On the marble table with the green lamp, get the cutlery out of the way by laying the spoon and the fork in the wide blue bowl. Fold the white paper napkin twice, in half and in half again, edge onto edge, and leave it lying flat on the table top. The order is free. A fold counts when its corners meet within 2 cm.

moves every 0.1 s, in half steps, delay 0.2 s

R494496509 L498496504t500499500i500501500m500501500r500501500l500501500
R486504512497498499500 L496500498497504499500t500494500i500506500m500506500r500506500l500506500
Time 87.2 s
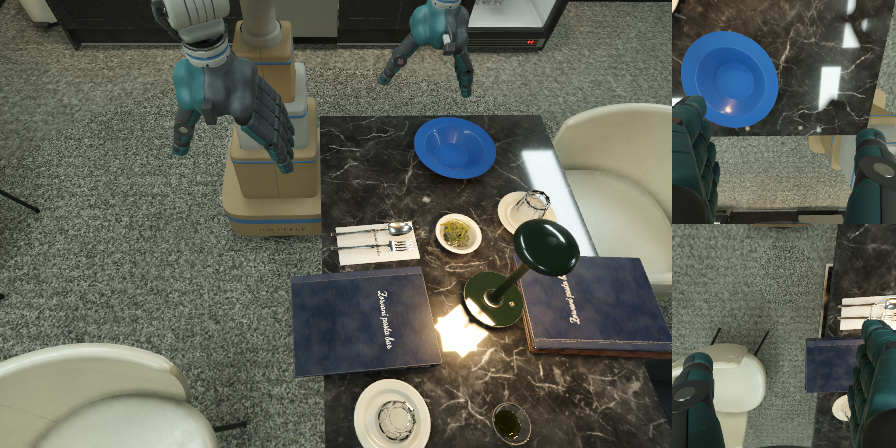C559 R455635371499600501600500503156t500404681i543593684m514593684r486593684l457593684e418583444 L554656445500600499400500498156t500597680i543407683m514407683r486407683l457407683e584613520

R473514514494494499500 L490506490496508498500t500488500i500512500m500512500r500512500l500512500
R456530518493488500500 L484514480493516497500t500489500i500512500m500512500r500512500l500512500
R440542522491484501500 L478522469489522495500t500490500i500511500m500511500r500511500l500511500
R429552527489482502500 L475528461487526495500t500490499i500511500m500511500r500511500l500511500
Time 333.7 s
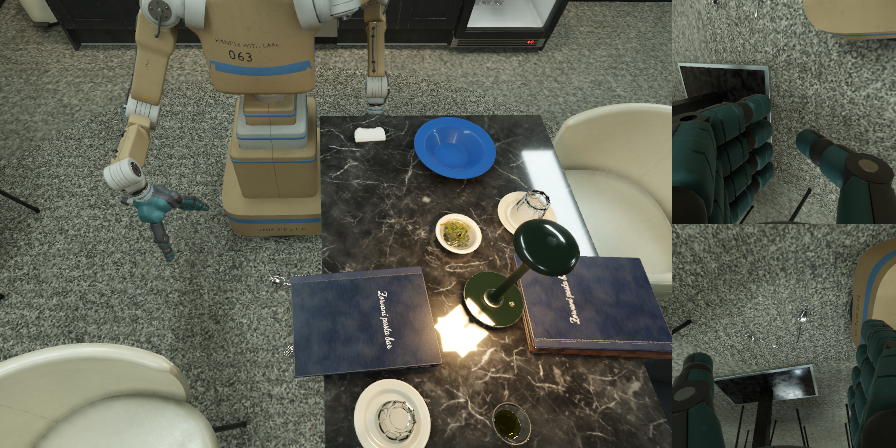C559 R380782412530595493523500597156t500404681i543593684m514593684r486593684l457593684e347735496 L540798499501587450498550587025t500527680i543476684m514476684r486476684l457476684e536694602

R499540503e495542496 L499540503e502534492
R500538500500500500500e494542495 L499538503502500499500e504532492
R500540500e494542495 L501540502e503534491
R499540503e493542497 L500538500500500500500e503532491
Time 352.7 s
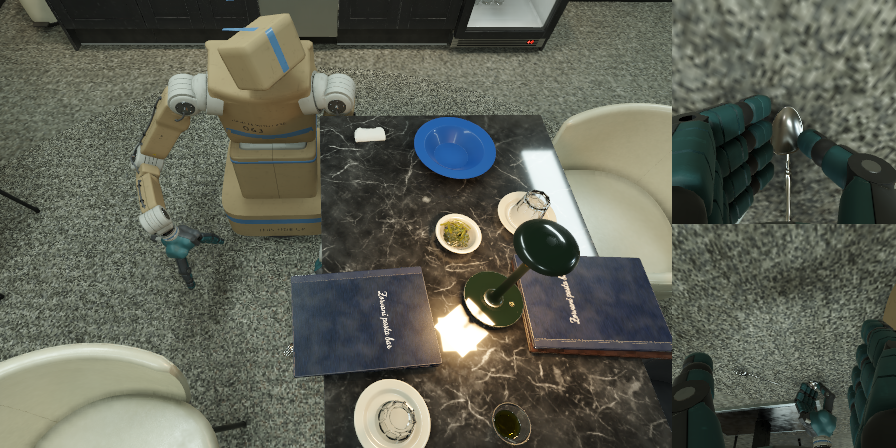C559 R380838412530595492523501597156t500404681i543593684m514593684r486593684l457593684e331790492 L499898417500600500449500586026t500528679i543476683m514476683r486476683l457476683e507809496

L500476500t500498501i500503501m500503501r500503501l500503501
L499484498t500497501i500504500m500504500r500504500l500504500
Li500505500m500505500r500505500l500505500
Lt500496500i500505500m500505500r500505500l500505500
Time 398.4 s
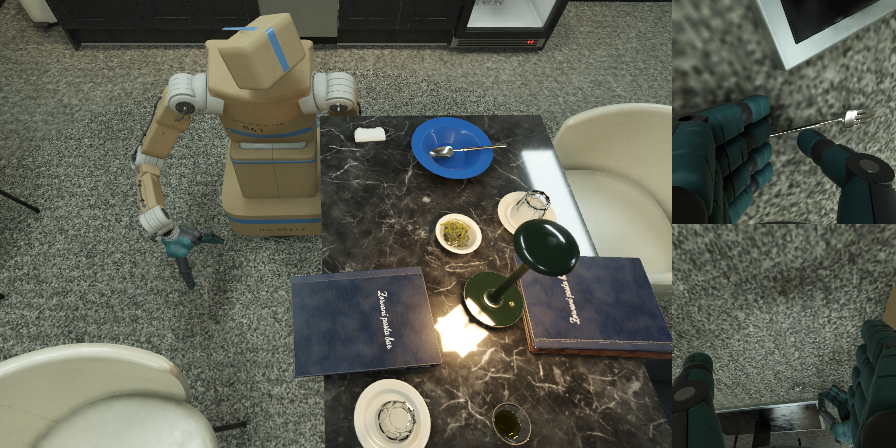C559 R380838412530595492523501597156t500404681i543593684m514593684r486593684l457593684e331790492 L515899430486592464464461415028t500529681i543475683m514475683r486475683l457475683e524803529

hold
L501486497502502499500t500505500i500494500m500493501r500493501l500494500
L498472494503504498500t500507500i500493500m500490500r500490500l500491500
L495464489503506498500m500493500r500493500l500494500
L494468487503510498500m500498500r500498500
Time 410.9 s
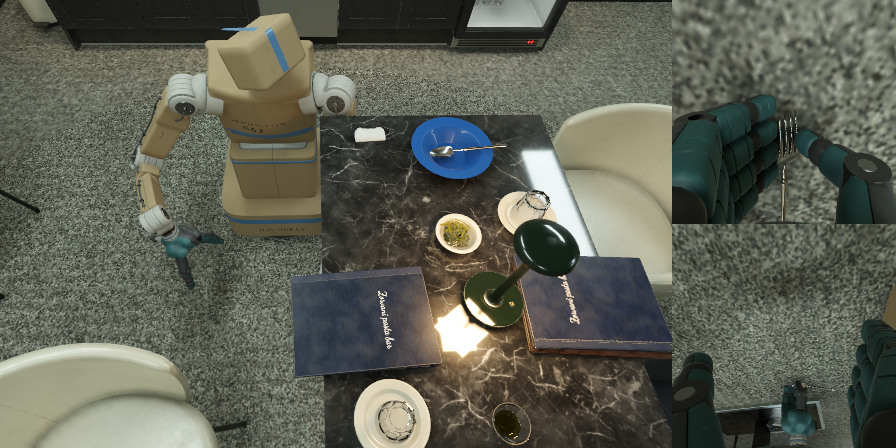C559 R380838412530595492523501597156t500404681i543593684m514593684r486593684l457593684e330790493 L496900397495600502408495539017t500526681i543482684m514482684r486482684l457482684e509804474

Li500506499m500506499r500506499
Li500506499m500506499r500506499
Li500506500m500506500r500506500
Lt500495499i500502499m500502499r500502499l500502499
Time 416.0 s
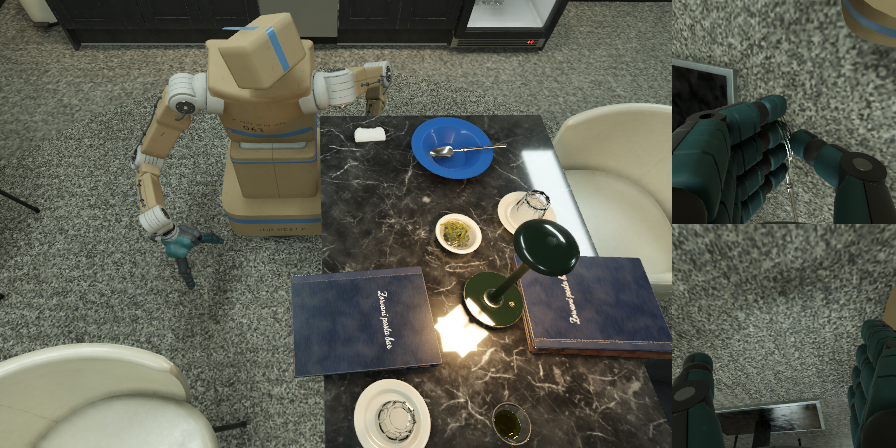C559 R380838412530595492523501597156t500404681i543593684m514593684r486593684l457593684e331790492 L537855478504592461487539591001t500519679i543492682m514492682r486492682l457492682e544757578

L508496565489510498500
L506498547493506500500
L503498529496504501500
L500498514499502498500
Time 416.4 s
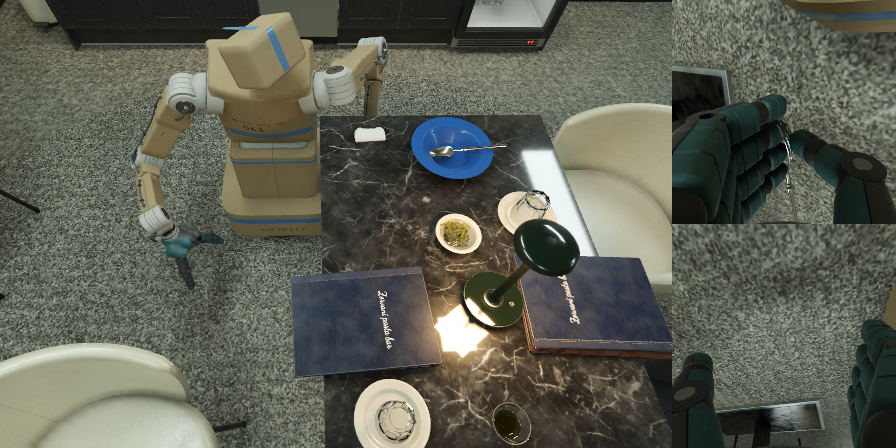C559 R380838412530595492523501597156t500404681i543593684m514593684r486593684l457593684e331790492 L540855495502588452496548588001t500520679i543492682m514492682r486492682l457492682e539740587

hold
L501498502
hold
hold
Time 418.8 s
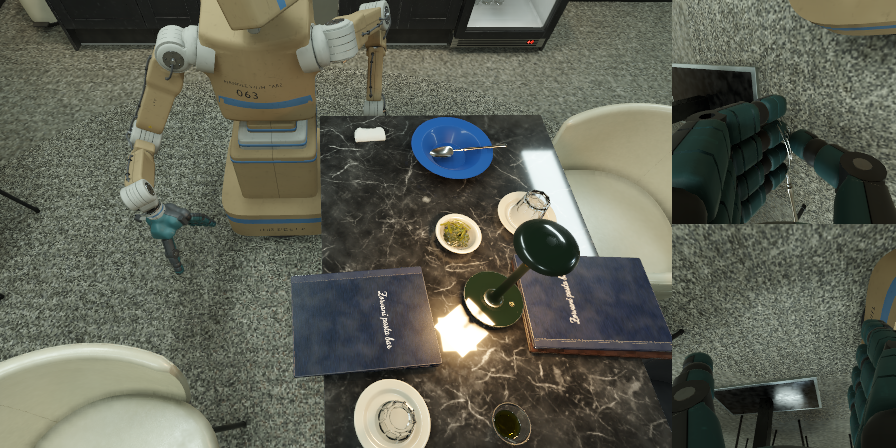C559 R380803411530595491523502597156t500404681i543593684m514593684r486593684l457593684e339761494 L540821498501586449498551586001t500520679i543492682m514492682r486492682l457492682e539713597

R501458502e511462502 L499460503e498474508
R501458502e513462501 L499460503e500472507
R498460501e510462500 L500460500e499474506
R498460501e510462500 L500460500e499474506
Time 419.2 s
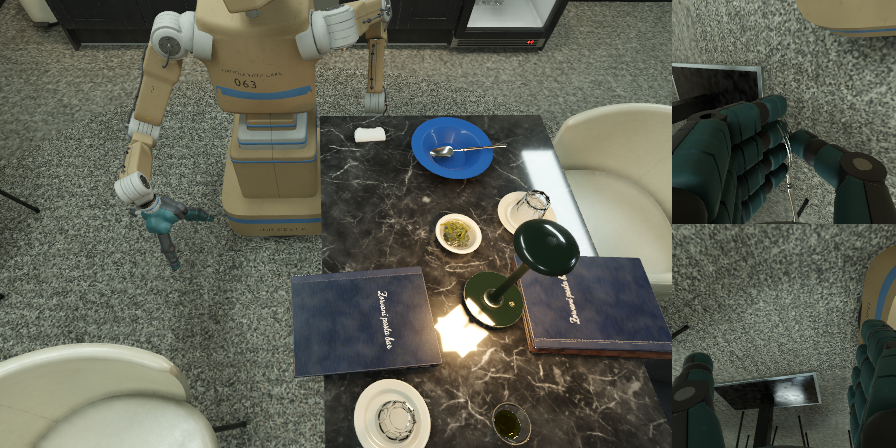C559 R380794411530595491523502597156t500404681i543593684m514593684r486593684l457593684e341753494 L540812498501586450498550586001t500520679i543493683m514492683r486493683l457493683e539706599

R501456502e510462500 L500456500e502470506
R501456502e510460500 L501456502e502470506
R498456501e509458499 L501456502e502470506
R498460501e510460500 L499460503e497472507
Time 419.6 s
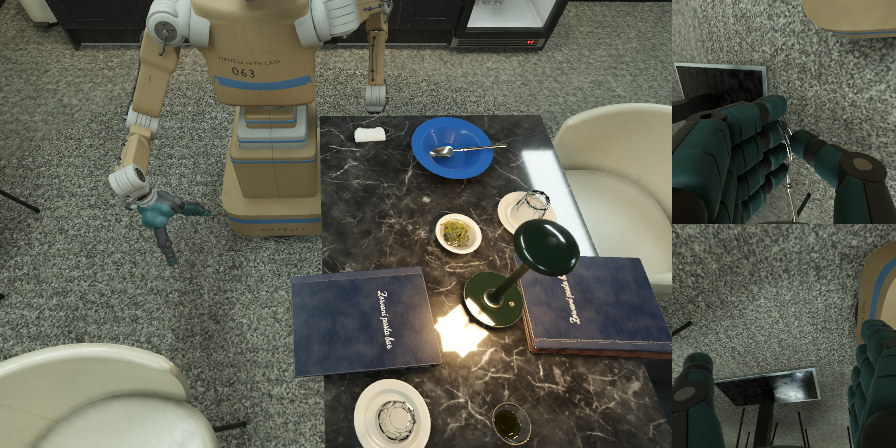C559 R380786411529595491523502597156t500404681i543593684m514593684r486593684l457593684e343745494 L540804498501586449498551586001t500520679i543493683m514493683r486493683l457493683e539700600

R500458500e509460499 L498458501e499472506
R501458502e509460499 L498458501e501470504
R499458503e507460500 L498458501e501470504
R499460503e507460500 L499460503e501470504
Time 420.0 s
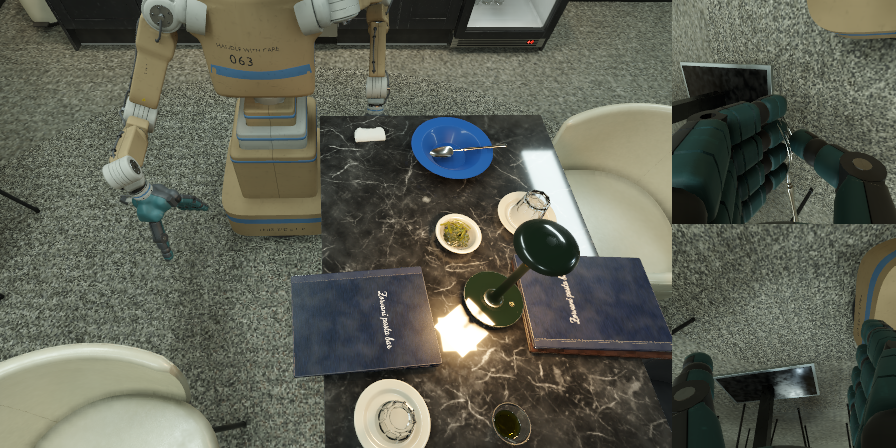C559 R380777411529595491523502597156t500404681i543593684m514593684r486593684l457593684e345736495 L540795498501586450498551586001t500520679i543493683m514493683r486493683l457493683e539693602

R498462501e509460499 L499460503e499472503
R500460500e509460499 L501460502e499472503
R501458502e507460500 L501460502e499470503
R499460503502500499500e507460500 L499460503500500500500e499470503
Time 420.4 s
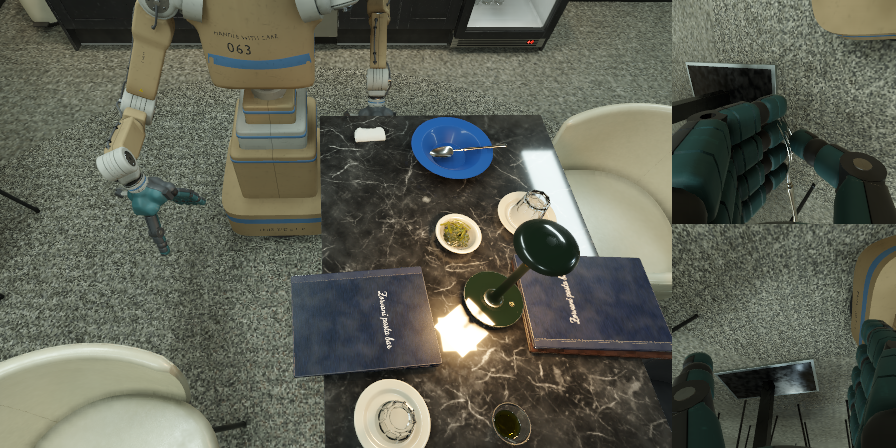C559 R380769411529595491523502597156t500404681i543593684m514593684r486593684l457593684e346727495 L540786498501586450498551586001t500520679i543493683m514493683r486493683l457493683e538686603

R499460503e507460500 L499458503e499470503
R498462501e508460502 L498460501e497472502
R498468501e511462502 L498466501e493478500
R499476503e509470503 L499476503e493484500
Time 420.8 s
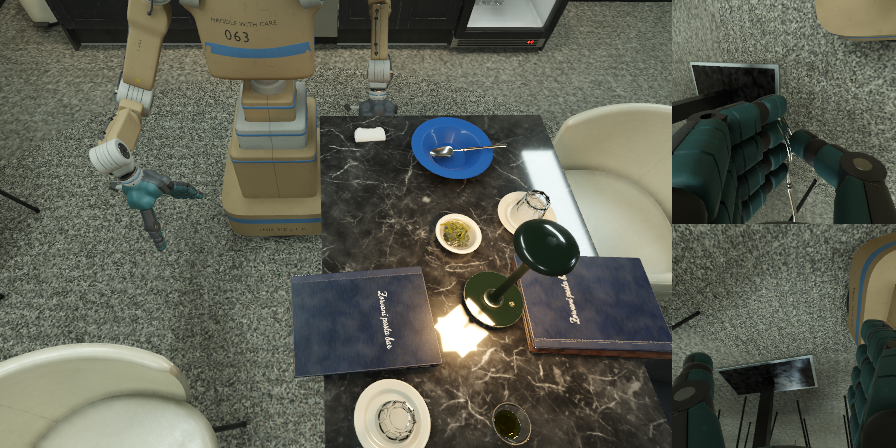C559 R380761412530595492523501597156t500404681i543593684m514593684r486593684l457593684e347719495 L540778499501586450498550586001t500520679i543493683m514493683r486493683l457493683e538679604

R499482503e507480500 L501482502e497490499
hold
hold
hold
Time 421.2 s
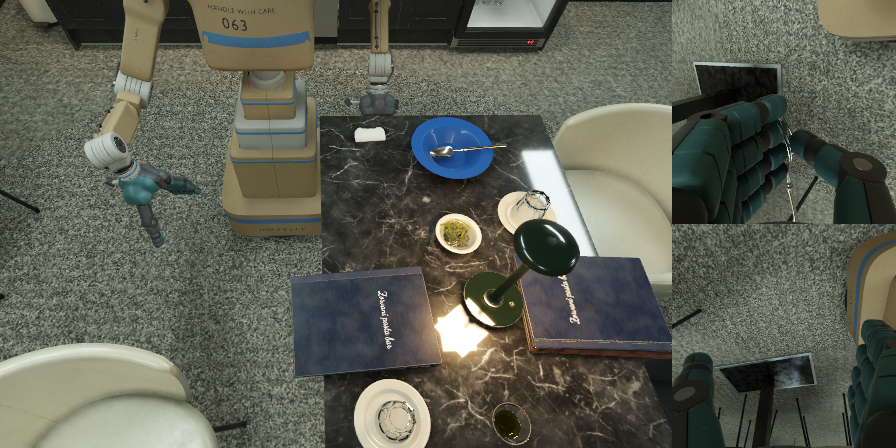C559 R380756412530595492523501597156t500404681i543593684m514593684r486593684l457593684e349712496 L540773499501586450498550586001t500520679i543493683m514493683r486493683l457493683e537675604

L498496501500500500500
Ll500510494
hold
R500494500 L500492500
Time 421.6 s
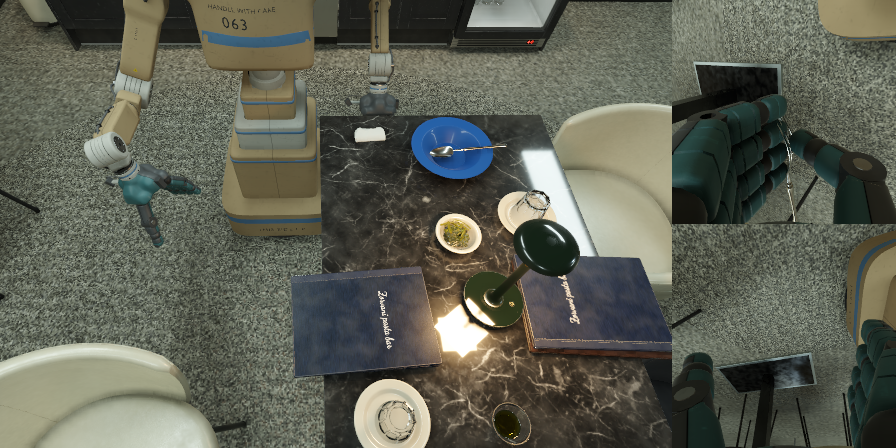C559 R380756412530595492523501597156t500404681i543593684m514593684r486593684l457593684e349712496 L540773499501587450498550586001t500520679i543493683m514493683r486493683l457493683e537675604

R500486500e503490498 L500486500e502492499
R500476500e504478499 L501478502e500484500
R501468502e506470498 L501470502e498478501
R499462503e506464498 L498462501e498472501
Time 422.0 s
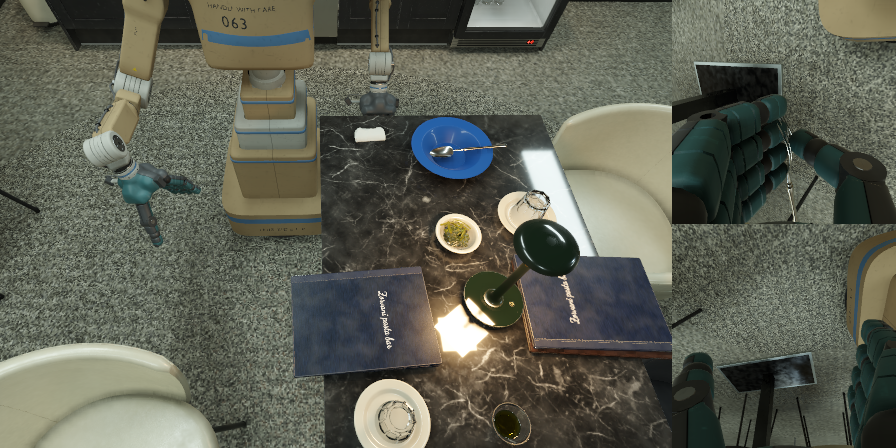C559 R380754412530595492523501597156t500404681i543593684m514593684r486593684l457593684e349711496 L540771498501587450498550586001t500520679i543493683m514493683r486493683l457493683e537674604

R498454501e503458498 L498454501e501466502
R500446500e502456496 L500448500e505460504
R500446500e502456496 L501448502e507458503
R500448500e503456498 L500450500e504460502
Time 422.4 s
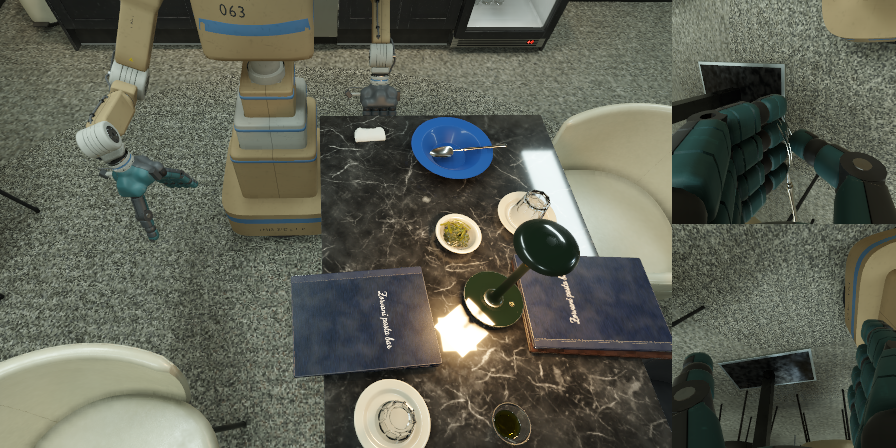C559 R380746412530595492523501597156t500404681i543593684m514593684r486593684l457593684e349703496 L540762499501586450497550586001t500520679i543493683m514493683r486493683l457493683e537667605

R499454503e504458499 L498454501e498464501
R499456503e504460499 L498456501e498466501
R498460501e504460499 L498460501e498468501
R498462501e506460501 L500460500e497468499
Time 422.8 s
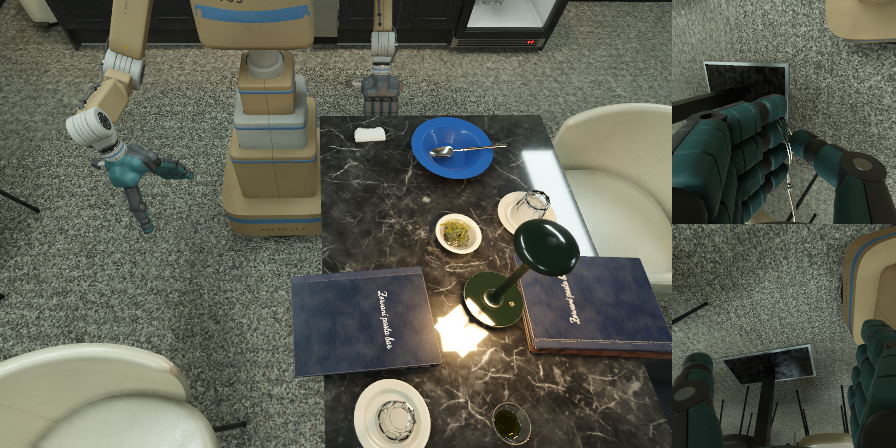C559 R380735412530595492523501597156t500404681i543593684m514593684r486593684l457593684e350694496 L540752499501587450498550587001t500520679i543493683m514493683r486493683l457493683e538658606

R498458501e506458501 L500458500e498466501
R499454503e504458499 L499454503e501462502
R499456503e504460499 L499456503e500464500
R498458501e504460499 L501458502e498466501
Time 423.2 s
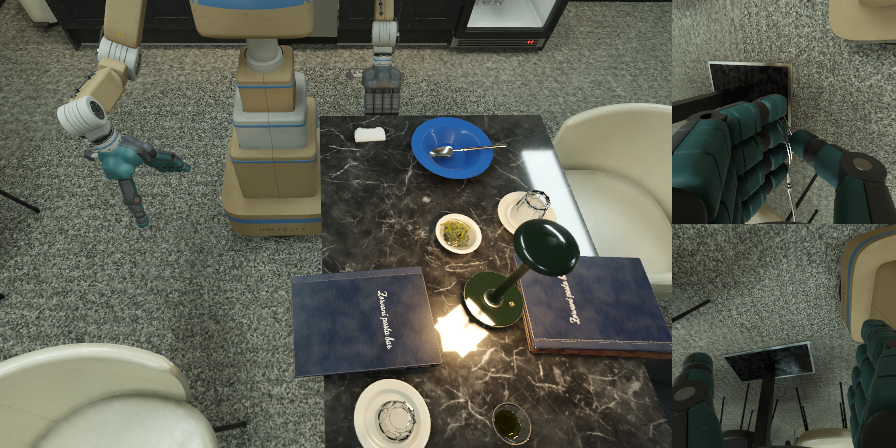C559 R380727412530595492523501597156t500404681i543593684m514593684r486593684l457593684e350685496 L540744498501586450498550586001t500520679i543493683m514493683r486493683l457493683e538651606

R500456500e503458498 L500456500e500464500
R500456500e504458499 L498456501e498464501
R499458503e504460499 L499460503e496466501
R499458503e503460501 L499458503e498464501
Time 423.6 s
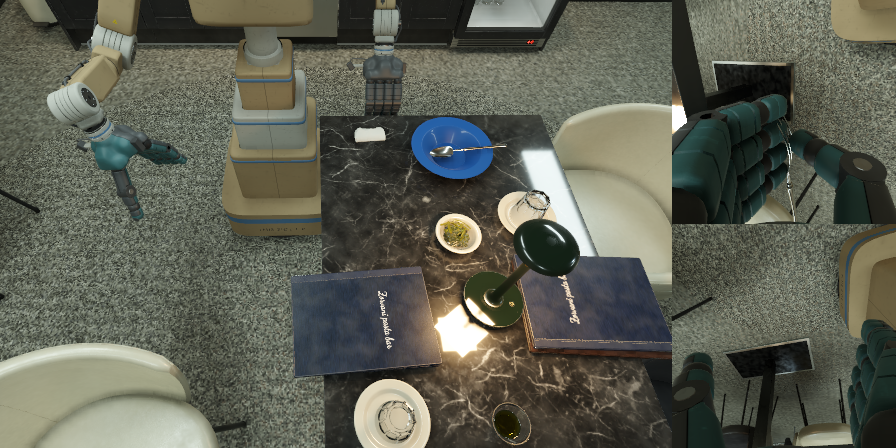C559 R380718412530595492523501597156t500404681i543593684m514593684r486593684l457593684e351676496 L540735498501587450498550586001t500520679i543493683m514493683r486493683l457493683e538642606

R499458503e504460499 L498456501e500464500
R498456501e503458498 L500456500e500464500
R499456503e503458498 L500456500e500464500
R501456502e503458498 L499456503e500462500
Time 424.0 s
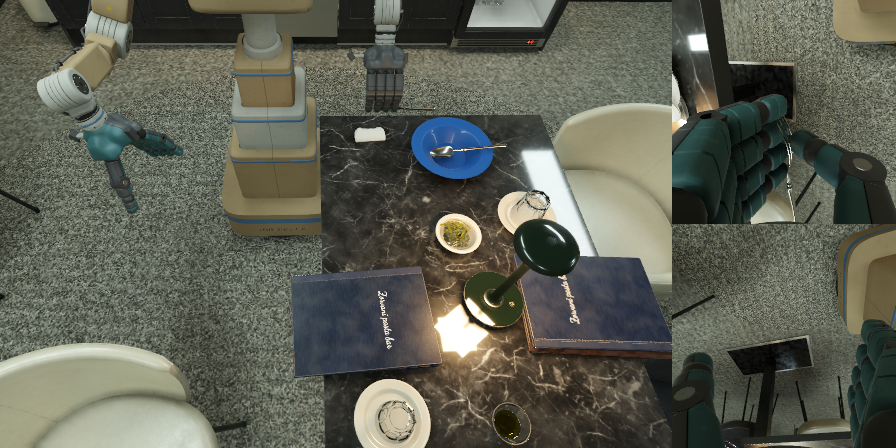C559 R380709412530595492523501597156t500404681i543593684m514593684r486593684l457593684e351667496 L540726499501587450498550587001t500520679i543493683m514493683r486493683l457493683e538634607

R501458502e504460499 L499458503e500464500
R498460501e503460498 L499460503e499466498
R498460501e502460499 L498460501e499466498
R499460503e502460499 L498458501e499464498
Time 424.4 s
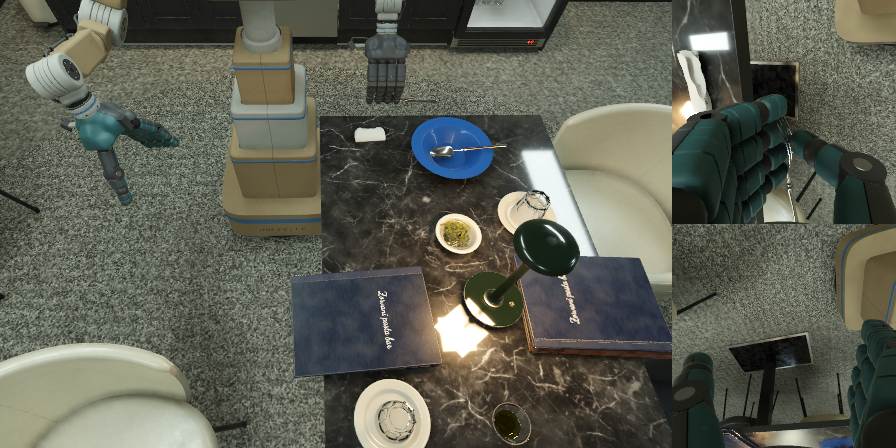C559 R380700412530595492523501597156t500404681i543593684m514593684r486593684l457593684e351658496 L540717499501587450498550587001t500520679i543493683m514493683r486493683l457493683e538625607

R499458503e503460501 L501458502e499464498
R499458503e504458499 L501458502e499462498
R499460503e504458499 L499460503e496466498
R499468503e506460501 L498466501e491470497
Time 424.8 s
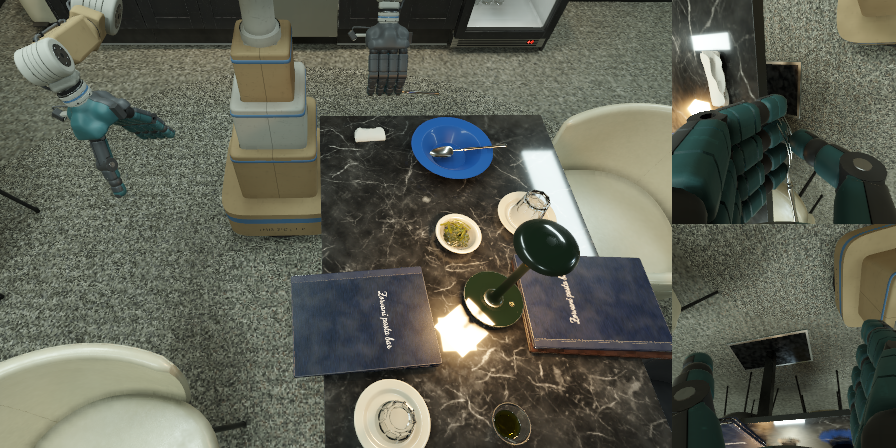C559 R380692412530595492523501597156t500404681i543593684m514593684r486593684l457593684e352649496 L540709499501587450498550587001t500520679i543493683m514493683r486493683l457493683e537617607

R498476501e504472499 L498476501e493480497
R498484501e503484498 L499486503e498490497
hold
hold
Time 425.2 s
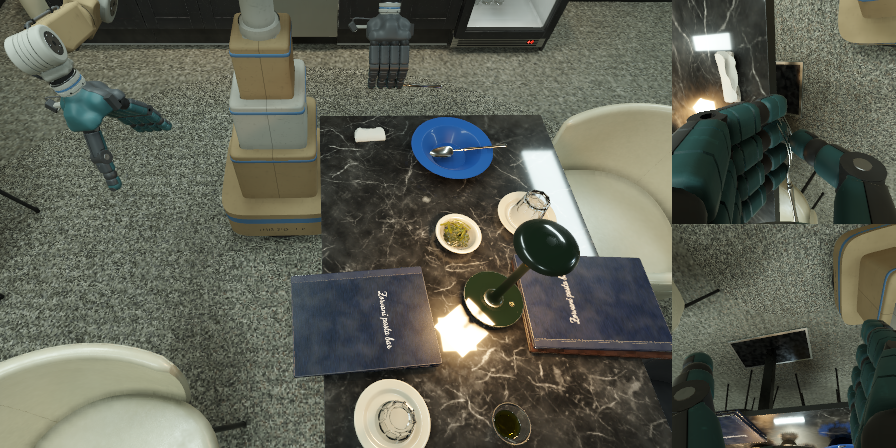C559 R380686412530595492523501597156t500404681i543593684m514593684r486593684l457593684e352641497 L540703499501587450498550587001t500520679i543493683m514493683r486493683l457493683e536610607

Ll500511494
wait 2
L505488494502498499500
L511480485503498498500
L517472476506498498500
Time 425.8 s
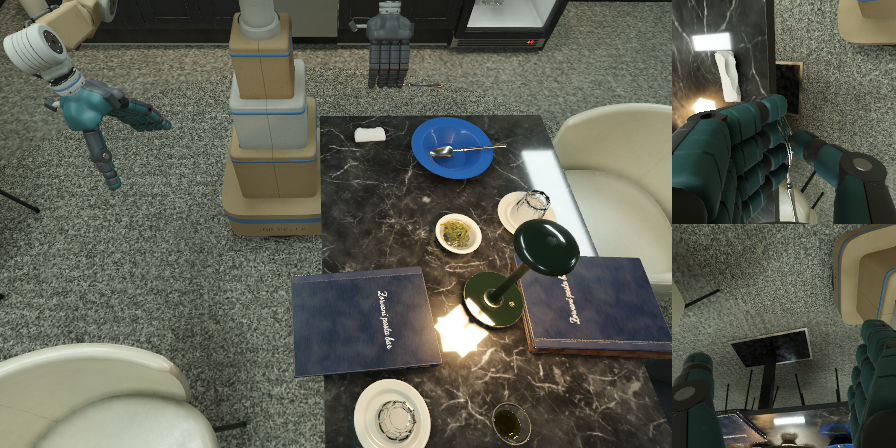C559 R380686412530595492523501597156t500404681i543593684m514593684r486593684l457593684e352641497 L540703499501587450498550587001t500520679i543493683m514493683r486493683l457493683e536610607

L525466466508496497500
L533462453509494496500
L539464441514492495500
L544472433518490497500
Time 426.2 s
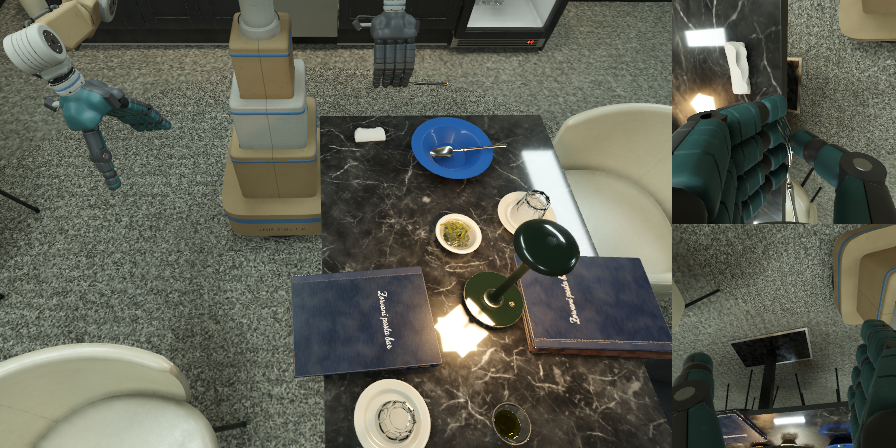C559 R380686412530595492523501597156t500404681i543593684m514593684r486593684l457593684e352641497 L544698493503589454496546589001t500520679i543493683m514493683r486493683l457493683e547609601

L546478429520488501500
L548486428520488501500
L546490429522490500500
L543494429522490500500
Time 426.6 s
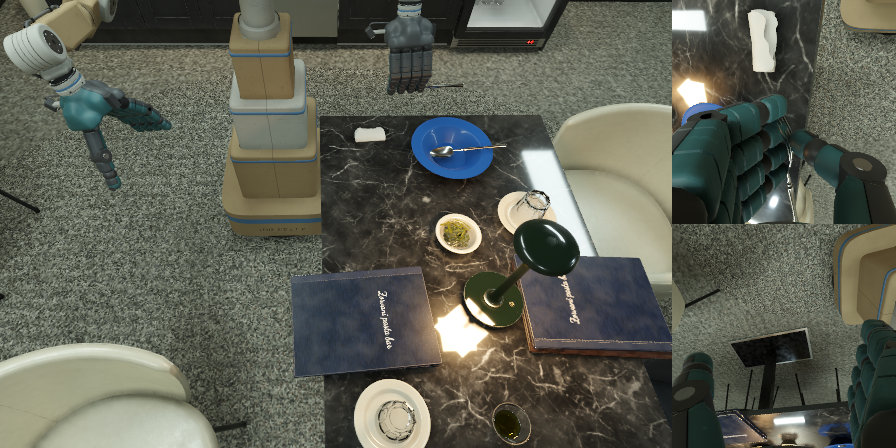C559 R380686412530595492523501597156t500404681i543593684m514593684r486593684l457593684e352641497 L553692479507594466490535593001t500520679i543493683m514493683r486493683l457493683e566611581

L542498427520488501500
L539504429517488503500
L537506433515488504500
L533512436515488504500
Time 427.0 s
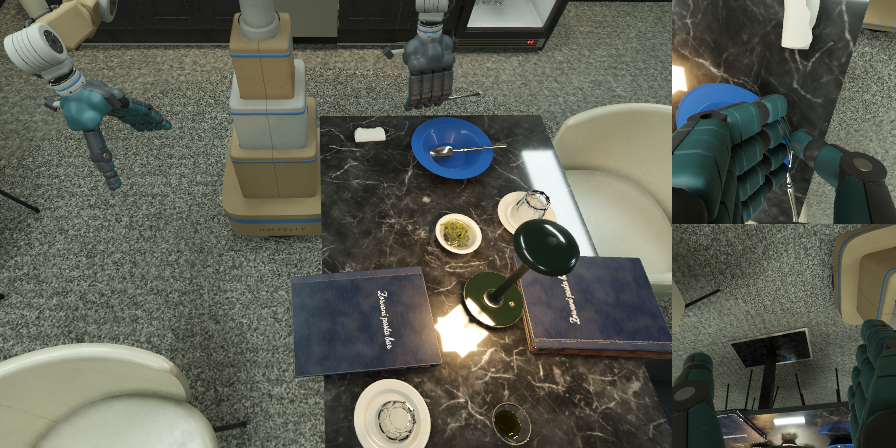C559 R380686412530595492523501597156t500404681i543593684m514593684r486593684l457593684e352641497 L563692463508598482481519596001t500520679i543493683m514493683r486493683l457493683e571620557

L531516435514488503500
L527514440511490502500
L522512451509490503500
L515508465507492503500
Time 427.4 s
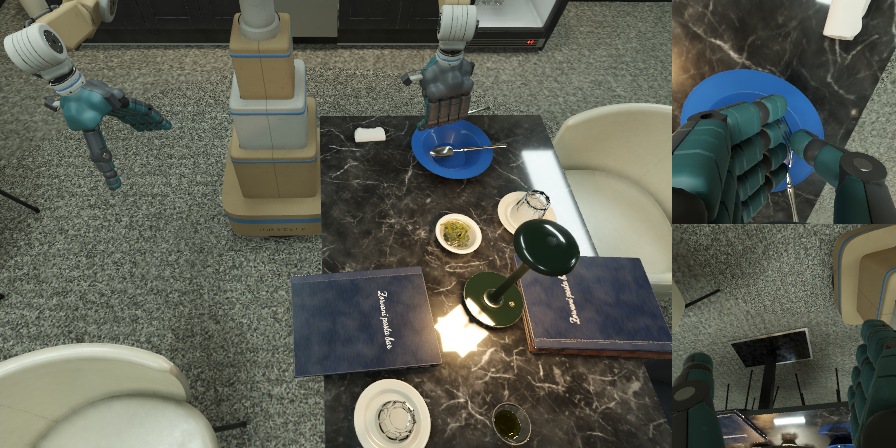C559 R380686412530595492523501597156t500404681i543593684m514593684r486593684l457593684e352641497 L571696448505600495472506596001t500520679i543493683m514493683r486493683l457493683e568627536

L510504479504496499500
L504500492
hold
hold
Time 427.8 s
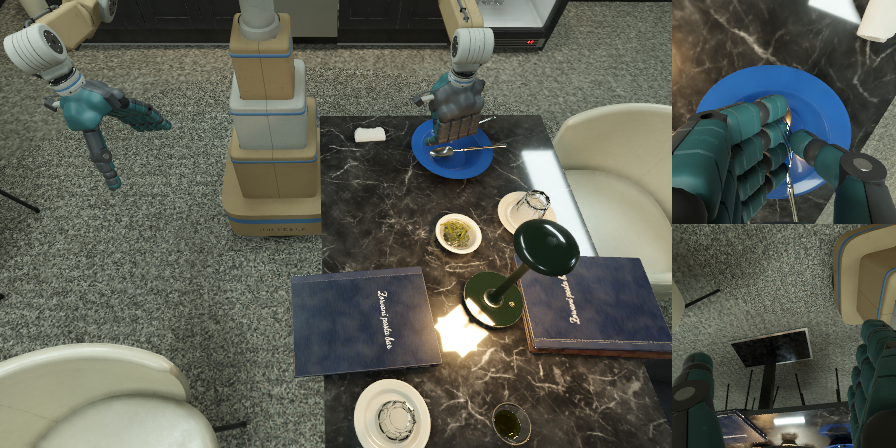C559 R380686412530595492523501597156t500404681i543593684m514593684r486593684l457593684e352641497 L575698440503600502467499594001t500520679i543493683m514493683r486493683l457493683e565629522

hold
hold
L498496501
hold
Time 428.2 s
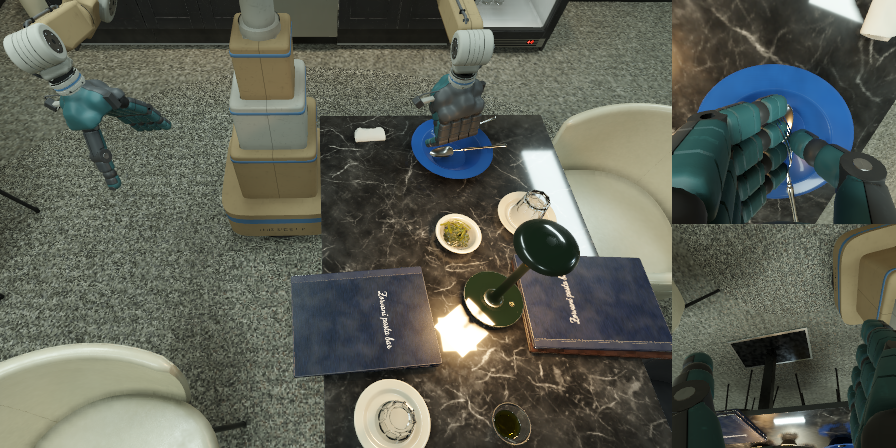C559 R380686412530595492523501597156t500404681i543593684m514593684r486593684l457593684e352641497 L575699439503600501467500594001t500520679i543493683m514493683r486493683l457493683e565629522

L498494504t500487496l500512494
hold
hold
hold
L498504501
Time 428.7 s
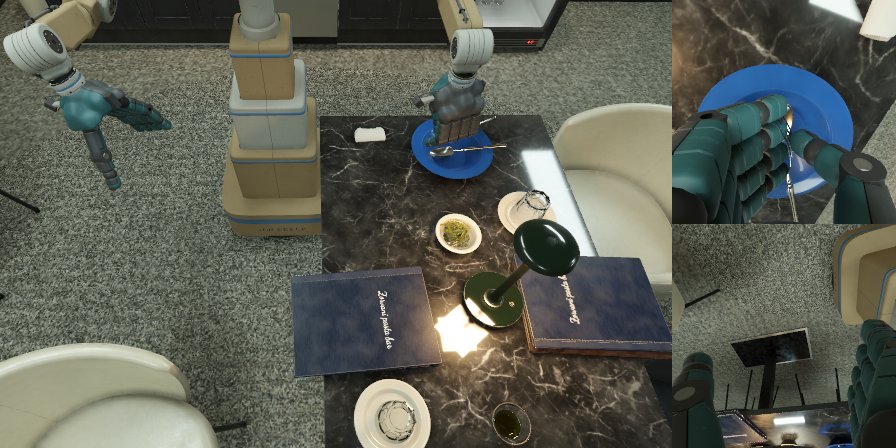C559 R380686412530595492523501597156t500404681i543593684m514593684r486593684l457593684e352641497 L575698440503600501467500594001t500520680i543493682m514493682r486493682l457493682e565629522

L498512501498500501500
L498516501498500504500
L499516503
L499516503499500503500
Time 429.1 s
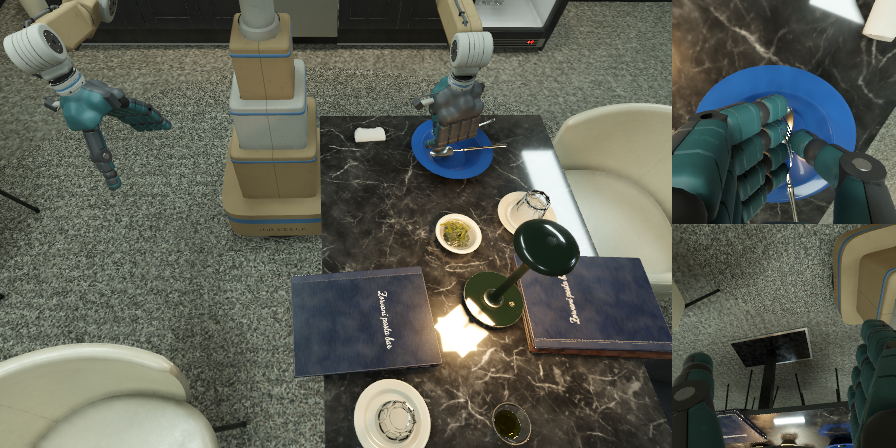C559 R380686412530595492523501597156t500404681i543593684m514593684r486593684l457593684e352641497 L575701439502600501467500594001t500520680i543493682m514493682r486493682l457493682e564630522

L497514502
L497508502498500501500
hold
hold
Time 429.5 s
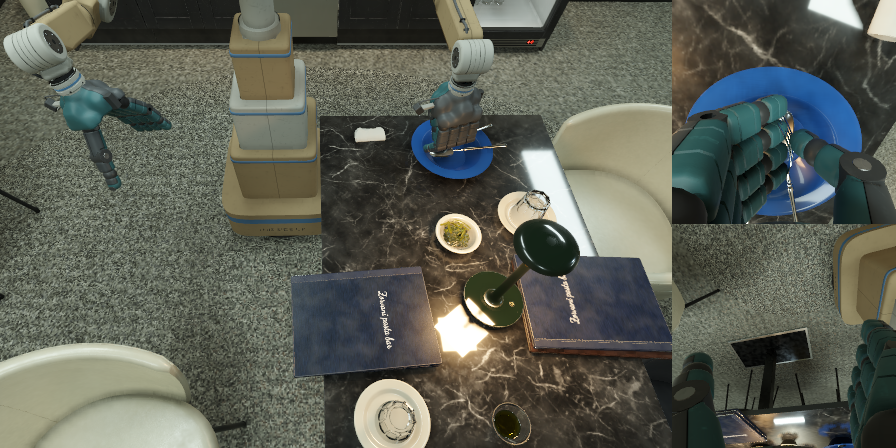C559 R380686412530595492523501597156t500404681i543593684m514593684r486593684l457593684e352641497 L575705439500600501467499594001t500520680i543493682m514493682r486493682l457493682e563631522

hold
L498496501t500490496i500504498m500505498r500504498l500509495
Lt500497499i500501499m500502499r500501499l500503498
Lt500501500i500499500m500499500r500499500l500499500
Lt500501500i500499500m500499500r500499500l500499500
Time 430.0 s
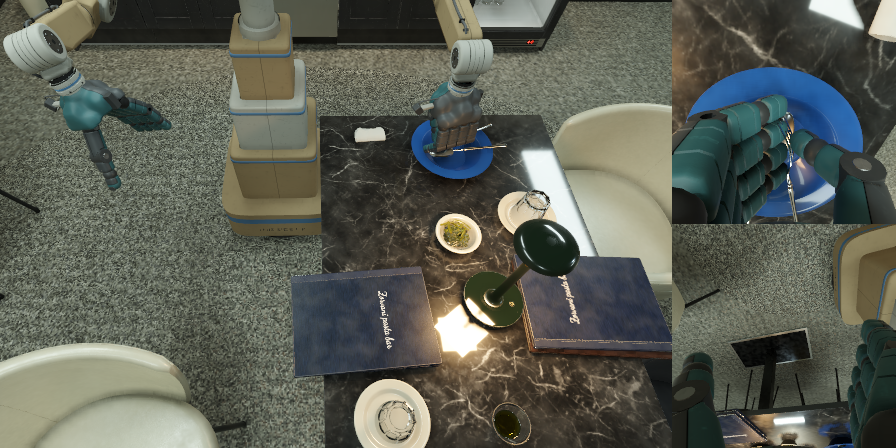C559 R380686412530595492523501597156t500404681i543593684m514593684r486593684l457593684e352641497 L575705439500600500467500594001t500520680i543493682m514493682r486493682l457493682e563631522

Lt500502500i500498500m500498500r500498500l500498500
Lt500502500i500498500m500498500r500498500l500498500
Lt500506500i500493500m500492500r500493500l500493500
Lt500510500i500486500m500484500r500486500l500486500
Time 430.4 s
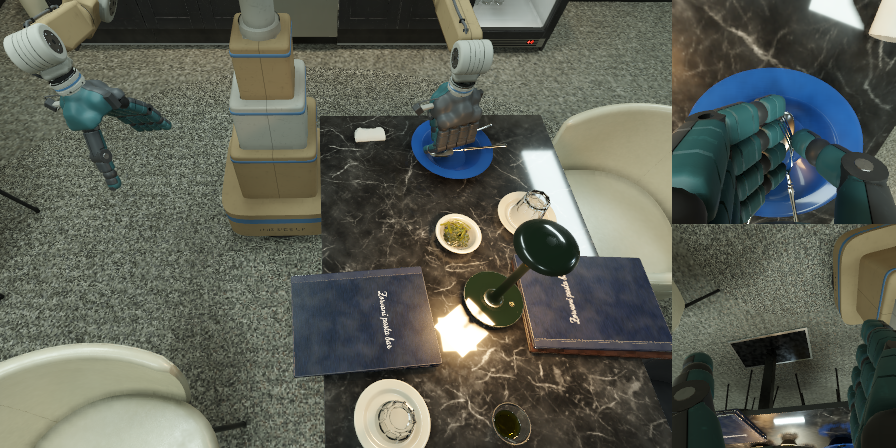C559 R380686412530595492523501597156t500404681i543593684m514593684r486593684l457593684e352641497 L575705439500600500467500594006t500523680i543491683m514491683r486491683l457491683e563631522

Lt500507501i500488501m500487501r500488501l500488501
Lt500503501i500492501r500492501l500492501
Lt500499500
Lt500497500
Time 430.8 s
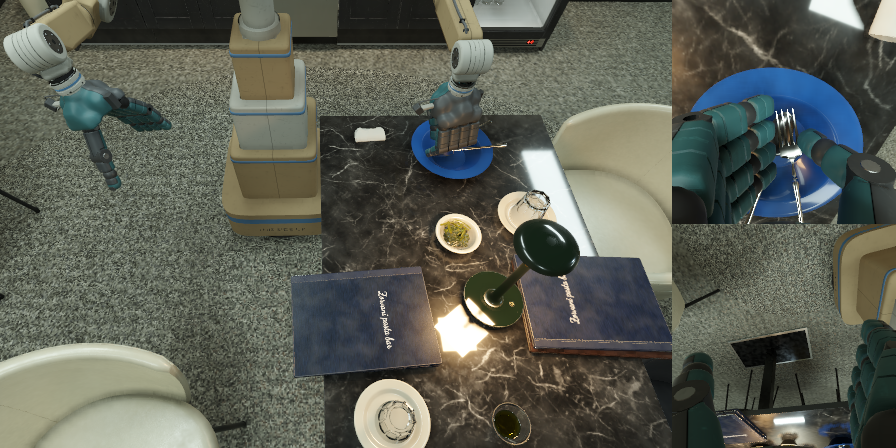C559 R380686412530595492523501597156t500404681i543593684m514593684r486593684l457593684e352641497 L575705439500600500467500594026t500530680i543478683m514478683r486478683l457478683e563631522

Li500499500r500499500l500499500
Lt500498500
hold
L498494501
L498484501
L498472501
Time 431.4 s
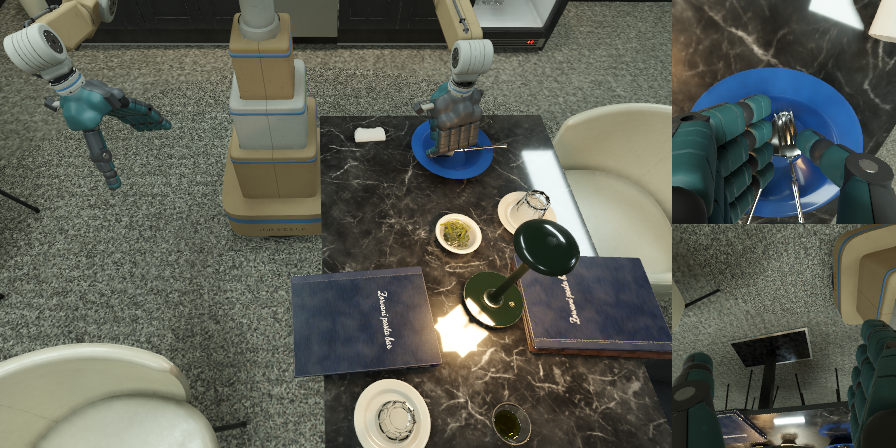C559 R380686412530595492523501597156t500404681i543593684m514593684r486593684l457593684e352641497 L575705439500600500467500594025t500528680i543476684m514476684r486476684l457476684e563631522

L498462504
L498458504
L498456501
L497458499
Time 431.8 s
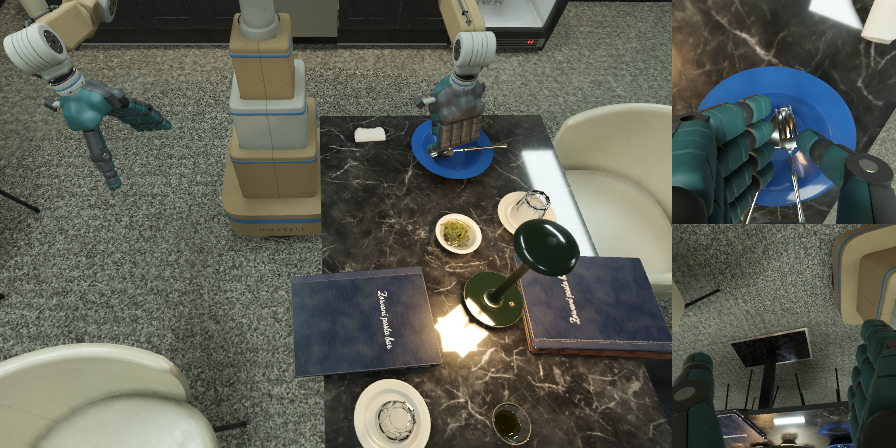C559 R380686412530595492523501597156t500404681i543593684m514593684r486593684l457593684e352641497 L575699440500600500467500594025t500527680i543476684m514476684r486476684l457476684e565629523

L500462500
L498468501
L499480503
hold
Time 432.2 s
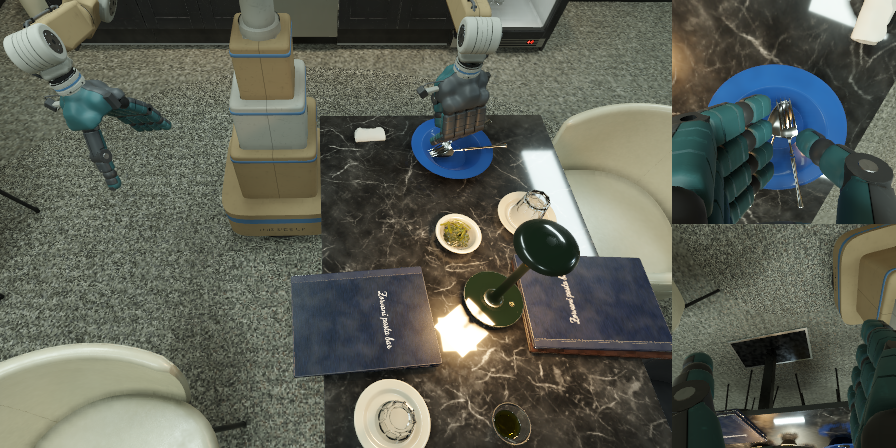C559 R380686412530595492523501597156t500404681i543593684m514593684r486593684l457593684e352641497 L575691439500600500467500594025t500527680i543476684m514476684r486476684l457476684e569626523

hold
L498496501
L497494502t500502500i500497500m500498500r500497500l500497500
L492490513497500499500t500508500i500492500m500492500r500492500l500492500
L485484525494502499500t500513500i500487500m500487500r500487500l500487500
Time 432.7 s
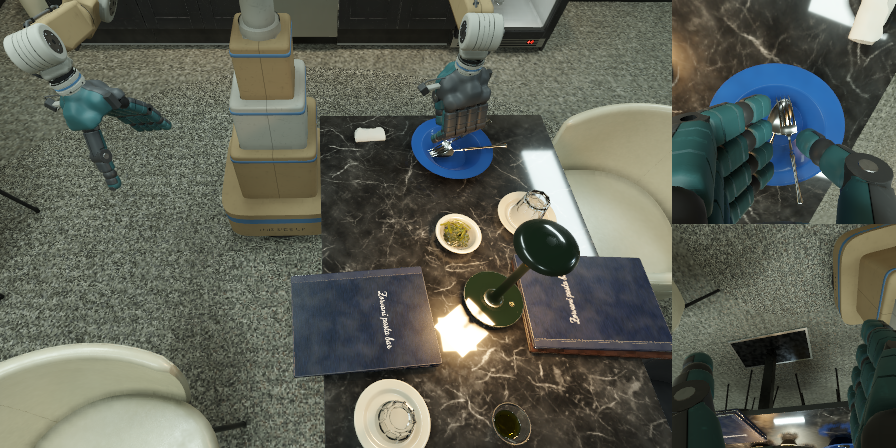C559 R380686412530595492523501597156t500404681i543593684m514593684r486593684l457593684e352641497 L575690439500600500467500594025t500527680i543476684m514476684r486476684l457476684e570625523

L477474540493506497500t500517500i500484500m500484500r500484500l500484500
L470466555491508497500t500519500i500482500m500482500r500482500l500482500
L463460567489508498500t500521500i500482500m500482500r500482500l500482500
L458456573489510498500t500521500i500482500m500482500r500482500l500482500
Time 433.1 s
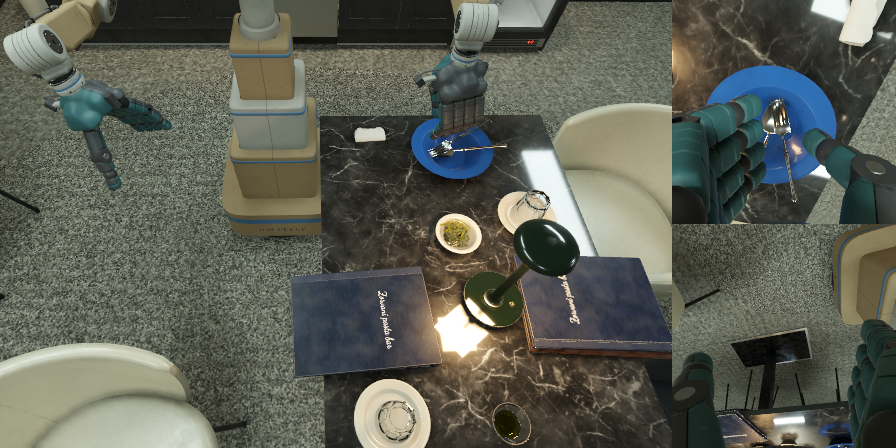C559 R380686412530595492523501597156t500404681i543593684m514593684r486593684l457593684e352641497 L572687444501600497469503595048t500537681i543463684m514463684r486463684l457463684e573622530

L456456574489510498500t500521500i500482500m500482500r500482500l500482500
L458458573489510498500t500521499i500482499m500482499r500482499l500482499
L462460568489510498500t500521499i500482499m500482499r500482499l500482499
L464462561490510500500t500518500i500486500m500486500r500486500l500486500
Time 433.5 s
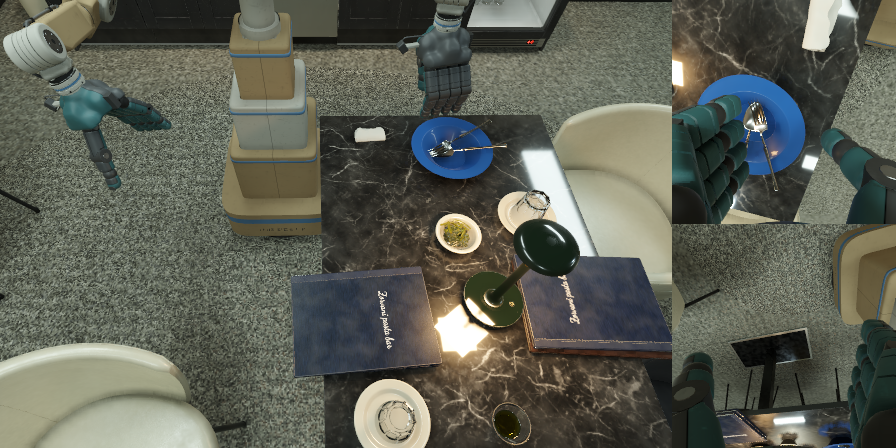C559 R380686412530595492523501597156t500404681i543593684m514593684r486593684l457593684e352641497 L564679459504599488476513596091t500559681i543441684m514441684r486441684l457441684e581608548

L471472547494508502500t500519500i500481500m500481500r500481500l500481500
L482480530497504502500t500518500i500485501m500485501r500485501l500485501
L490488514t500512501
L496494505500500500500i500494500m500494500r500494500l500494500
